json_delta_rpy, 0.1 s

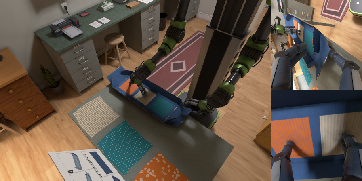R 504 -264 16, 1 1 -100, -8 100 1, 126, tips 0 -75 145, 12 74 147, -12 73 147. L 410 110 67, 22 -77 -60, -16 58 -80, 55, tips 0 37 145, 12 -34 147, -12 -34 147. Base. Camera 1009 341 950, -40 -50 -77, -72 69 -7

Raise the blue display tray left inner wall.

{"right": {"grip": 0.93}, "left": {"position": {"x": 2.4, "y": -5.4, "z": 6.4}, "rotation": {"roll": 1.1, "pitch": 0.2, "yaw": -0.1}, "grip": 0.42}}
